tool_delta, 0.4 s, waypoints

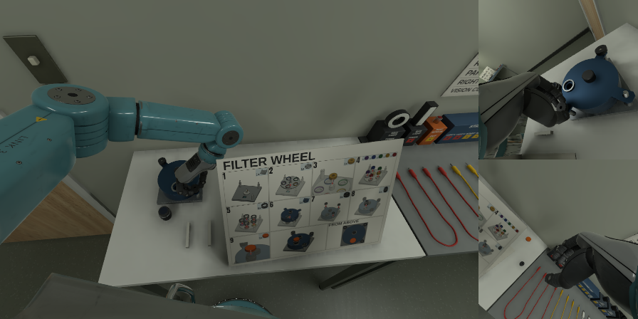R 507 276 259, 0 100 0, -21 0 98, 34, tips 15 22 125, 24 72 125, 6 71 125. L -130 549 325, 0 100 -1, 87 1 49, 17, tips 15 -29 124, 23 -61 125, 6 -61 125. Base. Head 10 52. Camera 619, 0 79 61, 100 0 0

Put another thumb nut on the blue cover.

R500500500t500500500i500500500m500500500 L499502499499501496486t500498500i500501500m500502500 B500500500
